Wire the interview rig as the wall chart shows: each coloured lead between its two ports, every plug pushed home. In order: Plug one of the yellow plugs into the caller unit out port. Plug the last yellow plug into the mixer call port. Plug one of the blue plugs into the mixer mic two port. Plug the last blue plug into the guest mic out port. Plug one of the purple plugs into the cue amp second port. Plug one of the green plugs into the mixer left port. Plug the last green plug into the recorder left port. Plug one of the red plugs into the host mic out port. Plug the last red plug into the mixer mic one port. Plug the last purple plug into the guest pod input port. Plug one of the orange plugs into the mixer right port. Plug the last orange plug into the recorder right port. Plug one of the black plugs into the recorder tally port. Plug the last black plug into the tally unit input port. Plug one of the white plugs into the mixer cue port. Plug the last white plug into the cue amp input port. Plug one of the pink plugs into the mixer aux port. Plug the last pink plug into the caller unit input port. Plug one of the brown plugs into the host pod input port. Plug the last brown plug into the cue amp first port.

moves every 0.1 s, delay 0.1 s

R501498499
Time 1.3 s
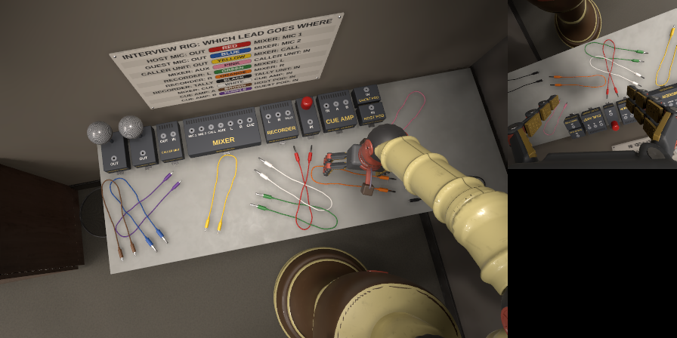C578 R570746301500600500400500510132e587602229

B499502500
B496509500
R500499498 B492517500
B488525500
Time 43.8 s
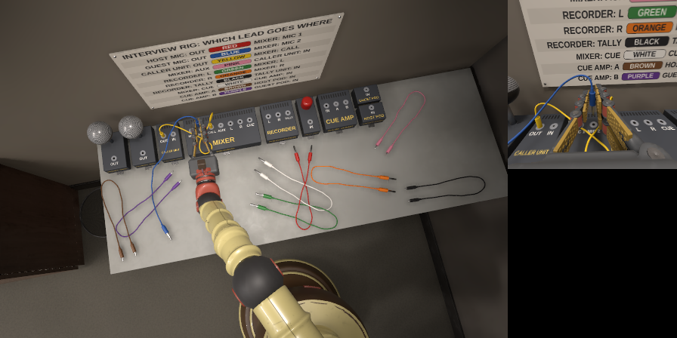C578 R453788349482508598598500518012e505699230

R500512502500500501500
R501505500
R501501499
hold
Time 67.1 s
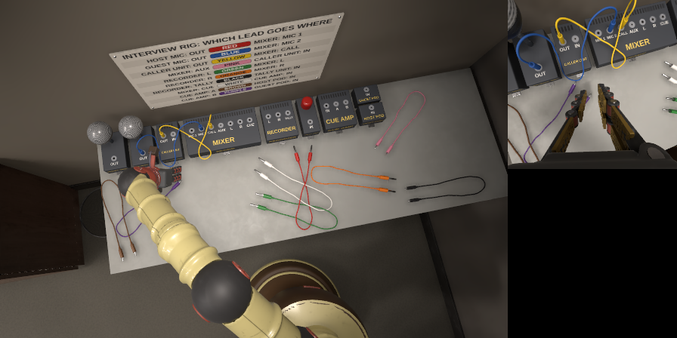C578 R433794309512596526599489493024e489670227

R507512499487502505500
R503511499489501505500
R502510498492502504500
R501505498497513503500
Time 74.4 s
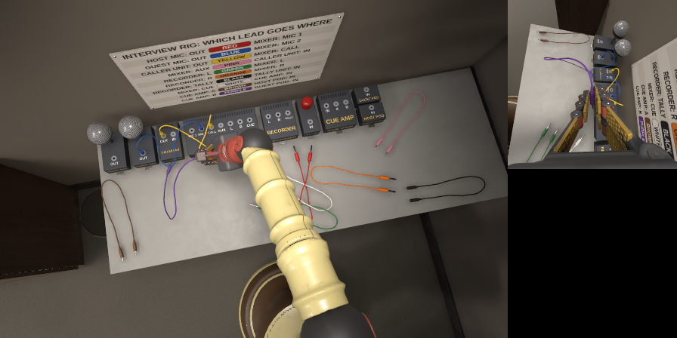C578 R468747312448584514482473594010e535643213

R548503513498516510500
R548503512498516510500
R549503511499516510500
R550502511499516510500
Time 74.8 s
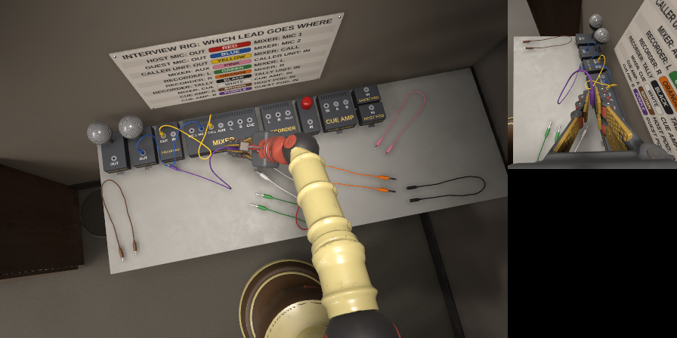C578 R489748319440576525508475597010e544642212

R550503512499517510500e517503505
R550504514500517510500e517504507
R550505515501517510500e517506508
R550506514502516510500e517507509
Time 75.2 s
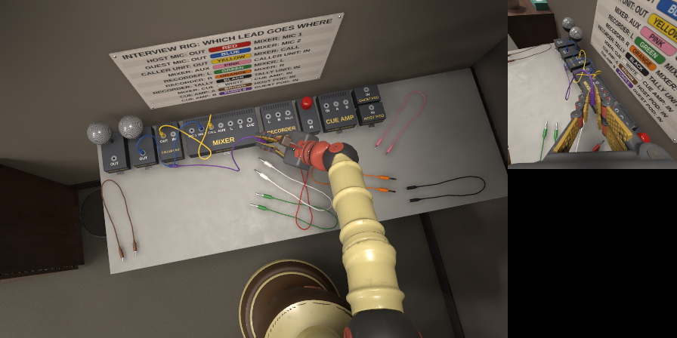C578 R510750325436566539535480591010e551643212

R549506513502516510500
R550508513502517510500
R551510514502517510500
R551512514503517510500
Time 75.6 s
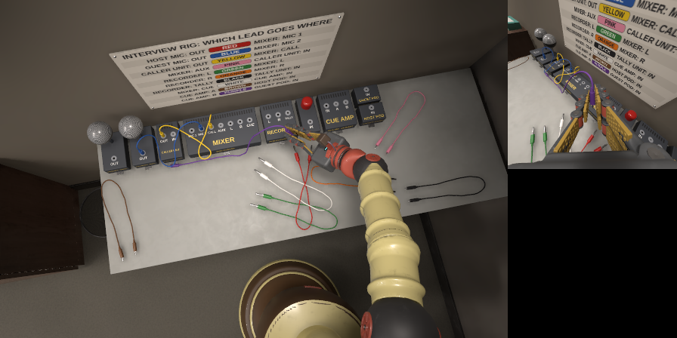C578 R531753332438556555559486580010e559646215

R552513514504517510500
R551515514504517509500
R550518514504516509500
R549523512504516509500
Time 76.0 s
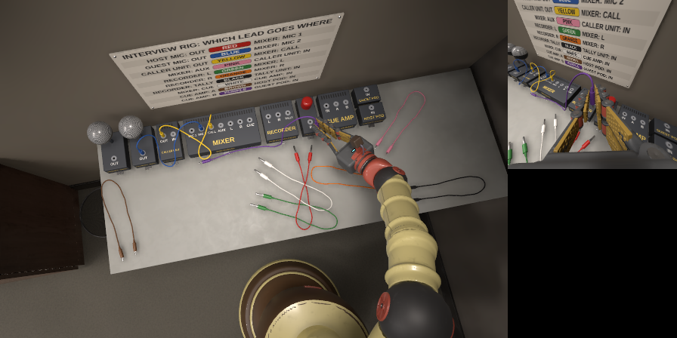C578 R553759339446544572578493563010e568653221

R549527511505516508500
R547529513506516507500
R545530516506516506500
R539531522507514505500
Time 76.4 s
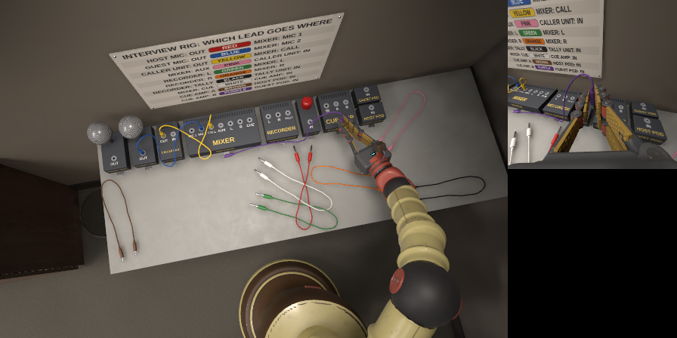C578 R575771345459533585590501544010e577664229

R531531529508513504500
R518528538509511503500
R505523545511509501500
R496518544511507500500
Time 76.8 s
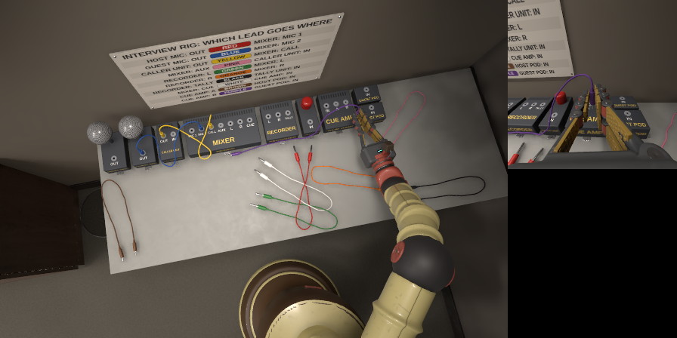C578 R589784358473521594596504527010e584682242

R493517537510506500500
R493517526507503500500
R494519515
R496516507
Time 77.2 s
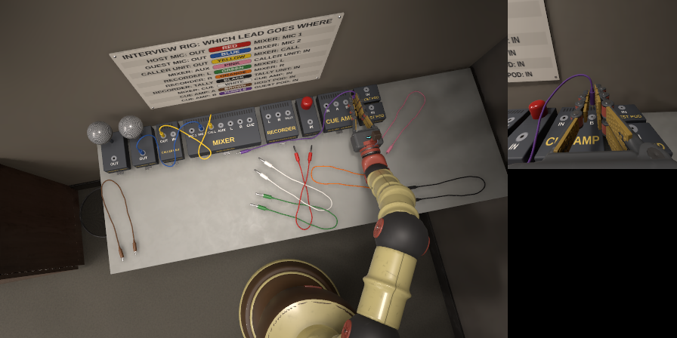C578 R588793375480508598598501520010e582699254

R496511503
R497505501
hold
hold
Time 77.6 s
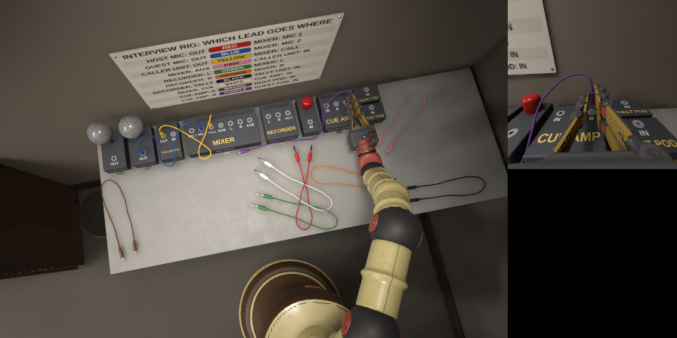C578 R587799377480507598598501520010e582705257

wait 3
R499498499
R498498499
hold
hold
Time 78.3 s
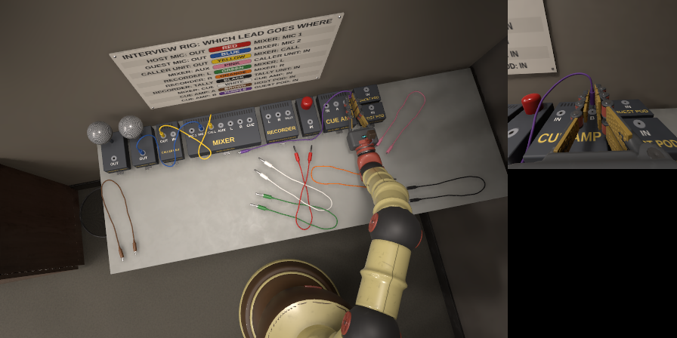C578 R586799377480507598598501520010e582705257

hold
R499499499
R499501499
R498503499
R499503499
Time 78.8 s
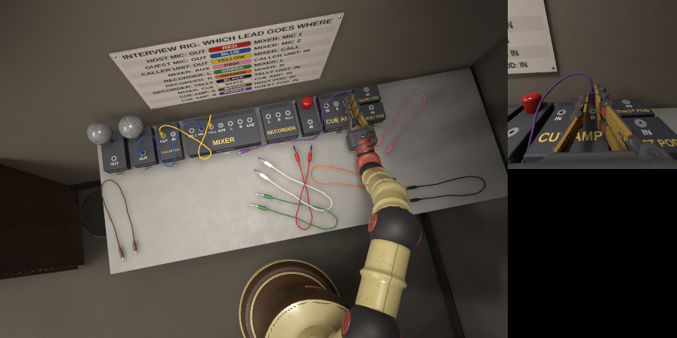C578 R586800377480507598598501520010e581706257

R499503498500501500500
R499504498
R499504498
R499505498499500500500
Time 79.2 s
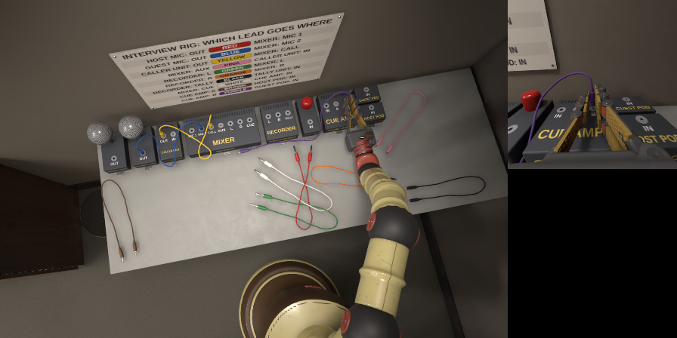C578 R586802377481506598598500519010e581708258

R499507498
R498507497498500500500
R498506497
R497507497
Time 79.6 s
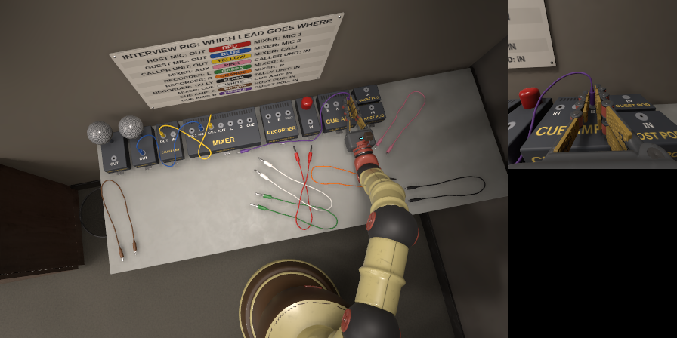C578 R586803377481507598598500519010e581709258

R497509497498499500500
R497510497
R498510497
hold
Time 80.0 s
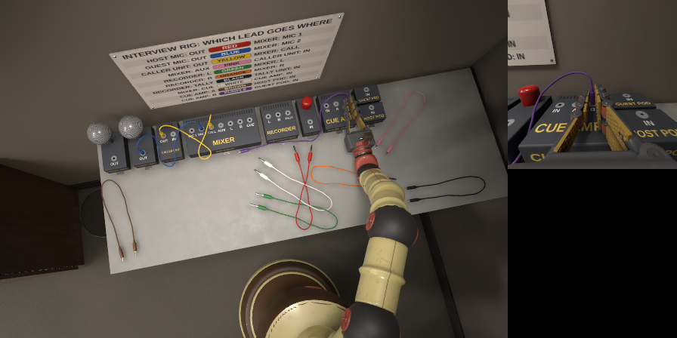C578 R586805377481507598598500519010e581710258

R497507496
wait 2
R498502498
R498497498
hold
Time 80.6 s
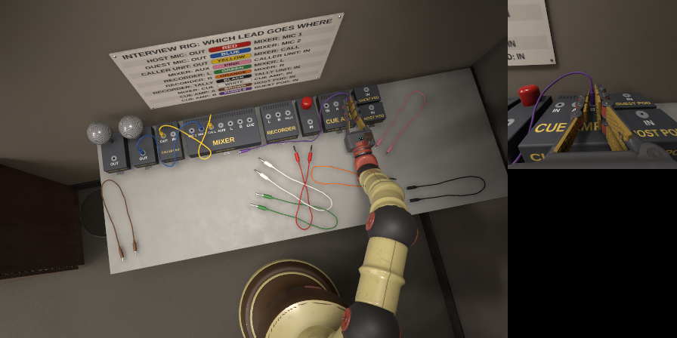C578 R586805377481507598598500519010e581710258

R498497498
hold
hold
R499497498500500500500
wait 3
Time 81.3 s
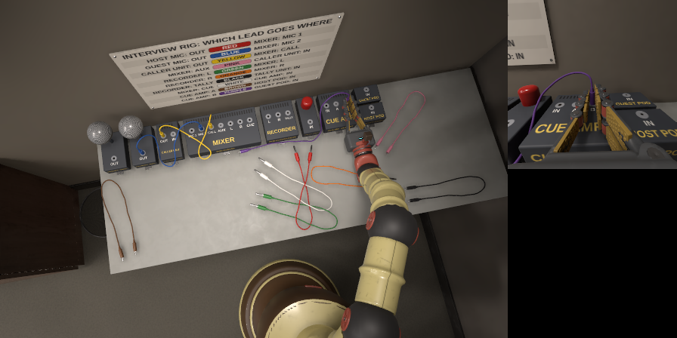C578 R586805377481508598598500519010e581709258

R499497498500500500514
R499497498500500500510
hold
hold
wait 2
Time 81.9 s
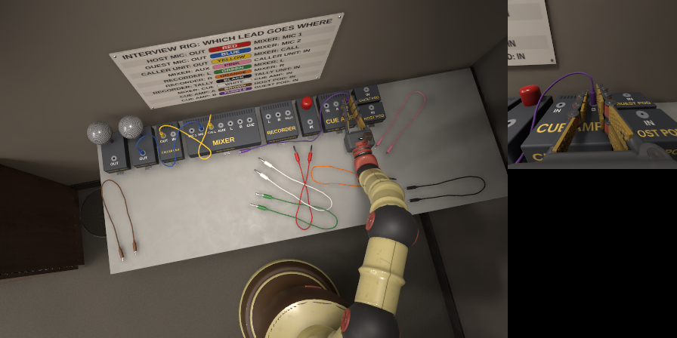C578 R586804377481508598598500519021e581708258

hold
hold
R502494485500499501500
R504488470499499501505
R505478463494497502500
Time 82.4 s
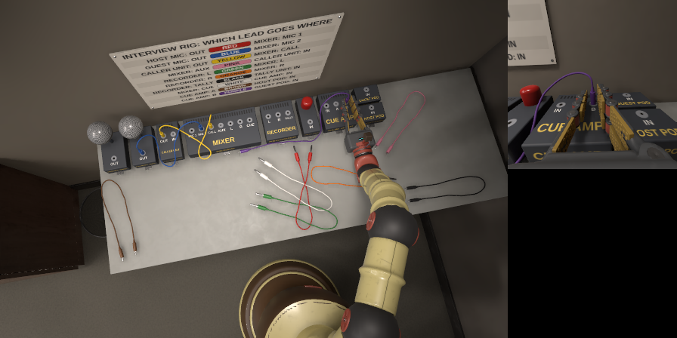C578 R586804375481508598598500519021e582707257

R503471465489494504500
R499467466486492504500
R494470466483492503500
R484476468482491502500
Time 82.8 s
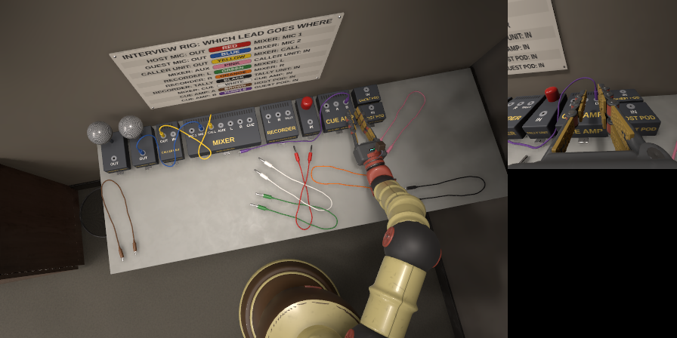C578 R588794360474521594597508525026e584689246

R475485469482490501500
R468494470483490499500
R464498472483490498500
R461499472483489496500
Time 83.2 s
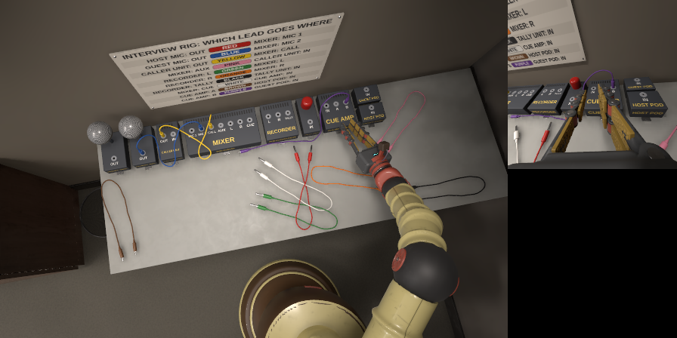C578 R579787346463543582593516534026e580671236

R461499471483489495500
R461499470484489494500
R461499469485489493500
R460500469485489491500
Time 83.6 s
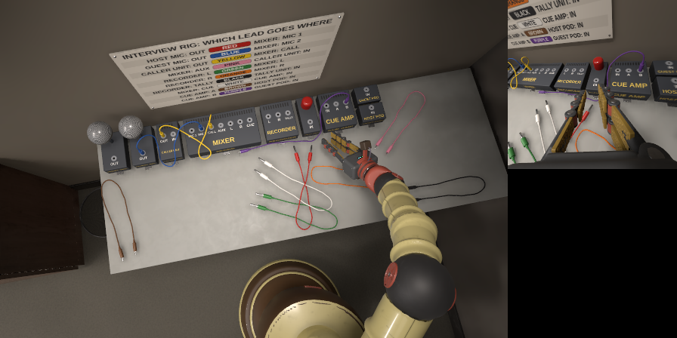C578 R563787334456563564588518543026e572660230

R458500469486488490500
R457500468488487490500
R457500467489487490500
R457500468490486489500
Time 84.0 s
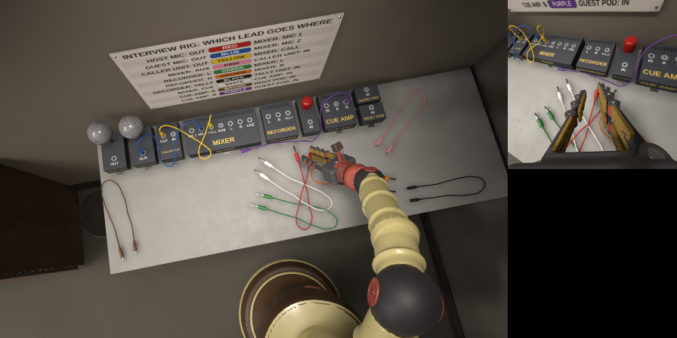C578 R546788321457580543583515554026e562651226

R457501469491486489500
R458501468492485489500
R458499467493485489500
R458499468495485489500
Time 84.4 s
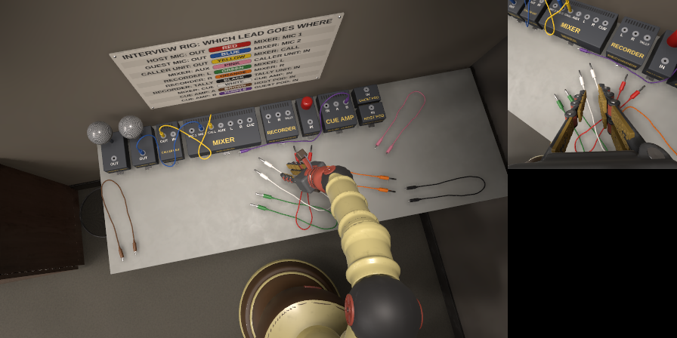C578 R528789307465591524573510568026e551646223

R459500469496484489500
R460502470496484489500
R463505471496485490500
R470512477496487491500
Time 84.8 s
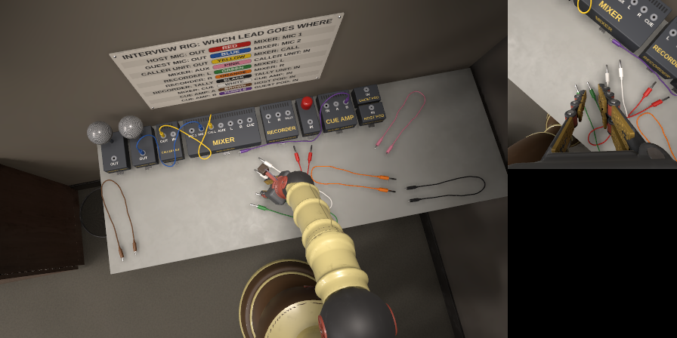C578 R508790292480597511555502584026e537643218

R478518482496490491500
R487521489496493493500
R494520494497493495500
R500512496500485497500
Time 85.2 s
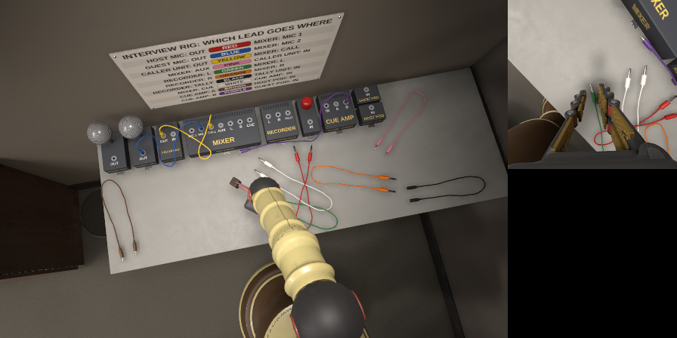C578 R500797286490599504544500590026e530646222

R501502498502474498500
R501497498503463499500
R500498499504454499500
R500499500504450499500
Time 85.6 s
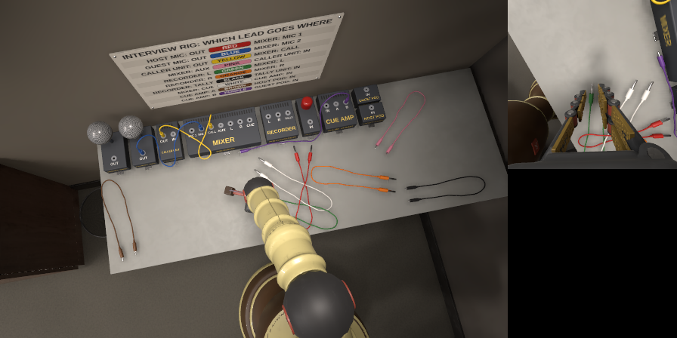C578 R499801285493600503508498600026e528648224

R500498500504449499500
R500498499503450499500
R501498499504450499500
R501498499504449499500
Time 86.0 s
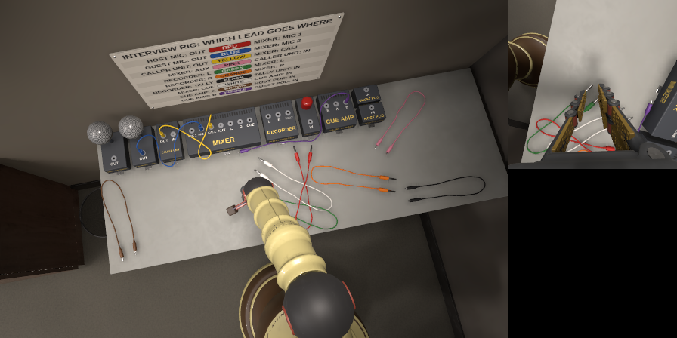C578 R499801285493600503438493578026e528648224

R501498499504449499500
R501498499504450499500
R501498499504450499500
R501498499504449498500
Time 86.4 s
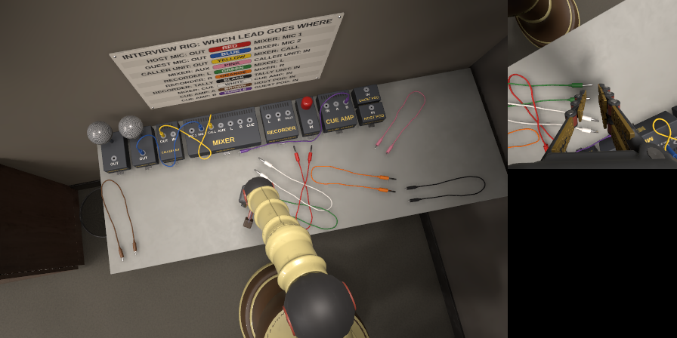C578 R499801285492600503401491514026e529648224

R501498499504449498500
R501498499504449499500
R501498499504450499500
R501499499504454499500
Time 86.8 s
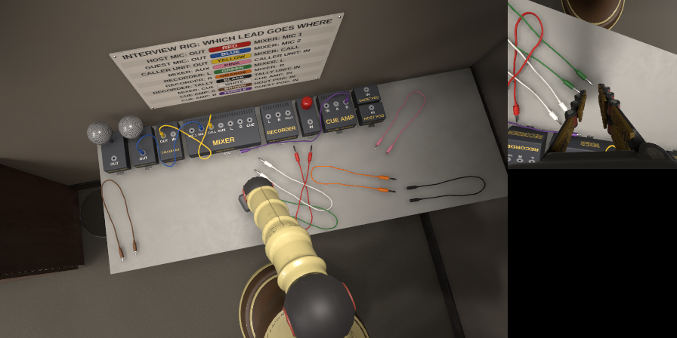C578 R499801285492600502419495442026e529649223

R500499499503460499500
R500498499502471499500
R501498499502482500500
R501498499501492500500
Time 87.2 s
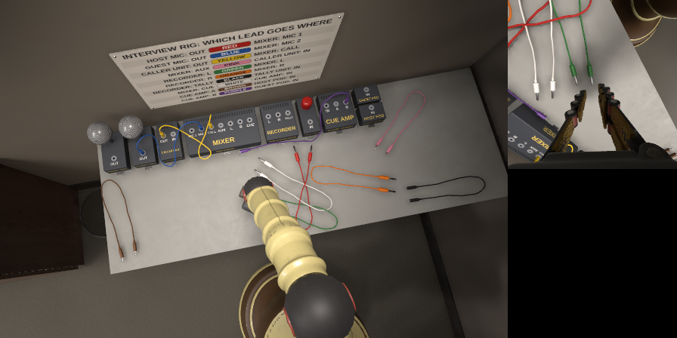C578 R499801285492600502464499407026e529649223

hold
R501499499500500500500
R501499499
hold
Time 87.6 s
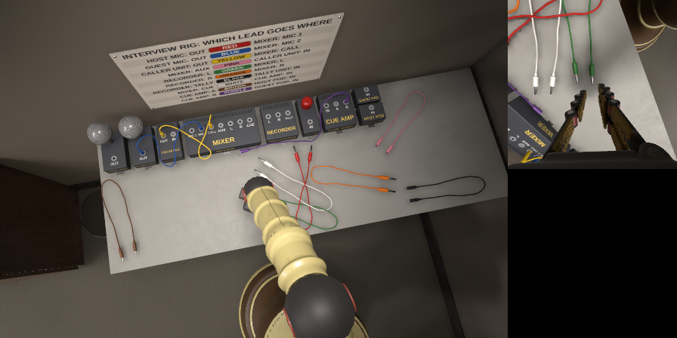C578 R499801285492600502471500404026e529649223

hold
hold
hold
R502498498
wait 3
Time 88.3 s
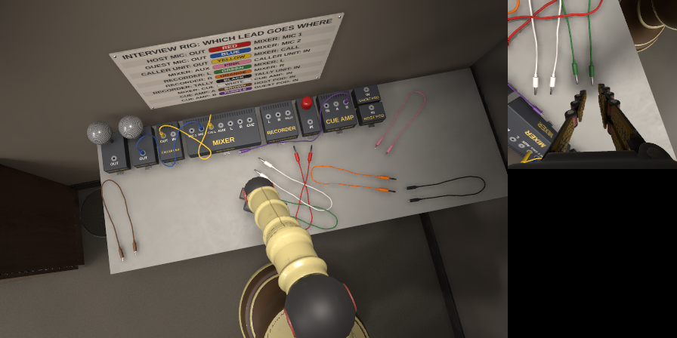C578 R500801285492600502471500404026e529649223

R509506496
R517513493500500499500
R521518492499500498500
R520520493499501498500
